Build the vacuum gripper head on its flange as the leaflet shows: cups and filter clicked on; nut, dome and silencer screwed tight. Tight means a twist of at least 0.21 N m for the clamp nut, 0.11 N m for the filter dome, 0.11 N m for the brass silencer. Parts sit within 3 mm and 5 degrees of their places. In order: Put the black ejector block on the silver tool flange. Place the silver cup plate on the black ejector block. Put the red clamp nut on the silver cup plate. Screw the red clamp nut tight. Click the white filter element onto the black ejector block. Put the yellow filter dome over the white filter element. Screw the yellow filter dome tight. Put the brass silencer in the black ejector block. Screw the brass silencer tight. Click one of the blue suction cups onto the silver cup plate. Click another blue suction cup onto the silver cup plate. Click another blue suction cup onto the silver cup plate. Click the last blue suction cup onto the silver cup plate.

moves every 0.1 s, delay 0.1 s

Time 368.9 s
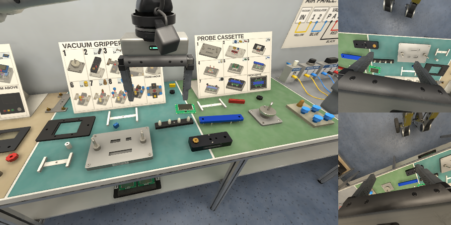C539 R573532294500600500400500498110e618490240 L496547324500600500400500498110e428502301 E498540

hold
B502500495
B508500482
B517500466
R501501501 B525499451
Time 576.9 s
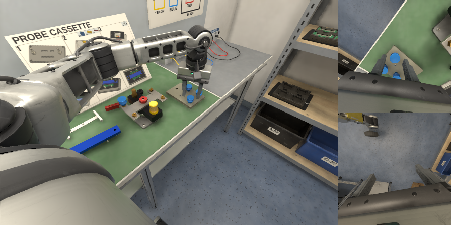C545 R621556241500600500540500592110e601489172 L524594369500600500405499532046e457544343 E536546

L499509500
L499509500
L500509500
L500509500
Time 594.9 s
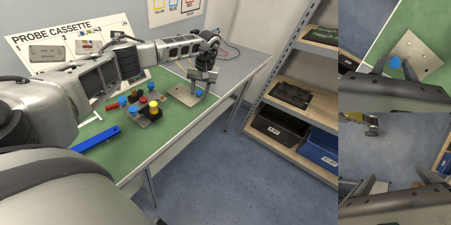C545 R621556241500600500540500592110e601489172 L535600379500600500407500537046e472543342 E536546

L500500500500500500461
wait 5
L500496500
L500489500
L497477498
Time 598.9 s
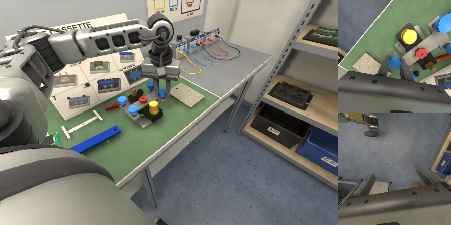C545 R621556241500600500540500592110e601489172 L497584359500600501402500520027e428537338 E536546

hold
L500501500500500500519
hold
L501501499
L500500499
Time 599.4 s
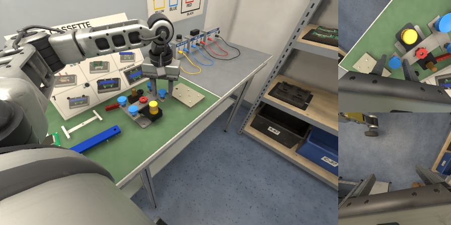C545 R621556241500600500540500592110e601489172 L496585359500600501402500520046e428537338 E536546

hold
L500500500499500500500
hold
hold
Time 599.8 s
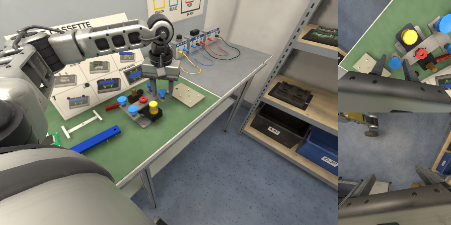C545 R621556241500600500540500592110e601489172 L497585359500600500402500520046e428537338 E536546

L500497501
L500491500
L500479498500498500500
L501469493500495500534
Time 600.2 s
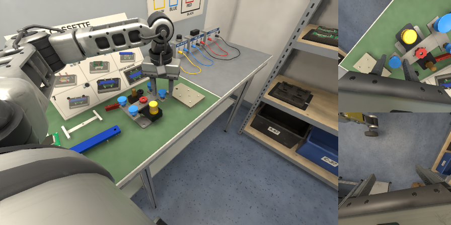C545 R621556241500600500540500592110e601489172 L497583359500600500402500520046e428536338 E536546

L503463484500486500500
L506461475500478500500
L506462469500474500500
Re500500499 L505467467500474500500e505481502
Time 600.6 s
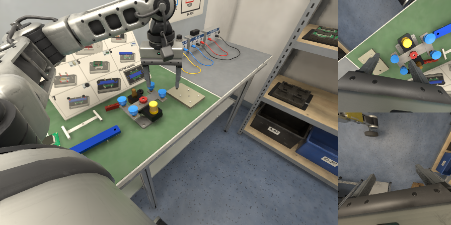C545 R621556241500600500540500592110e601489172 L498568352500600500400500501080e429532339 E536546

L504477476500480500500e504480501
L503488487500489500500e504488501
L502496495499495500500e501495500
hold
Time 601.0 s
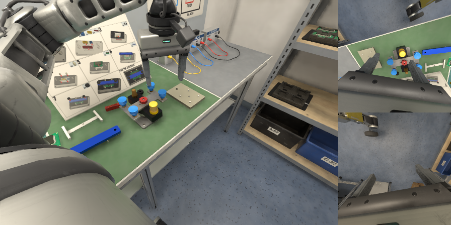C545 R621557241500600500540500592110e601489172 L499558342500600501404500472080e431526340 E536546

hold
hold
hold
hold
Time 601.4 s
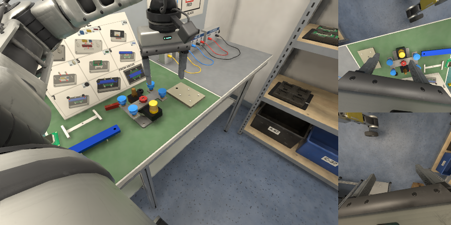C545 R621555241500600500540500592110e601489172 L500557342500600500404500471080e431524340 E536546

hold
hold
hold
hold
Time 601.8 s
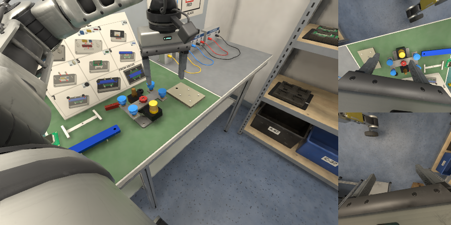C545 R621556241500600500540500592110e601489172 L500557342500600500404500471080e431524340 E536546

hold
hold
hold
hold
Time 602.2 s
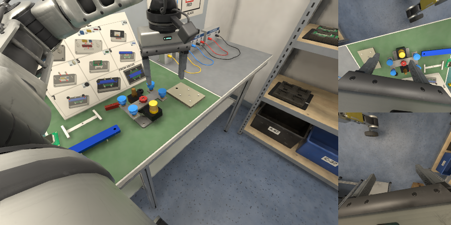C545 R621556241500600500540500592110e601489172 L500557342500600500404500471080e431524340 E536546

done
